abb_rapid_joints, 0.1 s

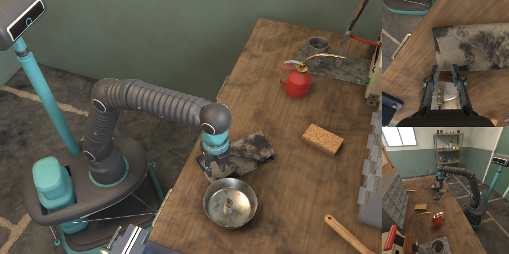R joints 54 18 61 0 101 32, 374 -435 870, 0 1 -100, 100 6 0, 29. Torso joints 148. Camera 135 -962 1804, 19 59 -78, 93 -37 -5
MoveAbsJ [54.2,18.2,61.0,0.1,101.2,32.2], vmax, fine, tool0;
g_MoveTo 28.5;
Set_torso [148.2];

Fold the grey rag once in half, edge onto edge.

MoveAbsJ [54.5,17.4,65.1,0.1,97.8,31.9], vmax, fine, tool0;
